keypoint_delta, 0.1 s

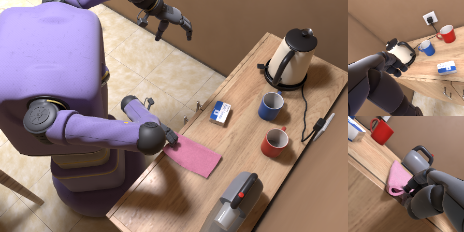R -39 1075 508, 32 91 -27, 70 -42 -57, 0, tips 21 52 96, 26 67 107, 7 67 107. L -14 734 720, 0 100 0, -99 0 -11, 83, tips 17 11 104, 26 -92 107, 7 -92 107. Camera 1081, -1 87 50, 100 2 0

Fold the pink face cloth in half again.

R500503499501499498495503503t502505496i500497500m500497500 L500500500
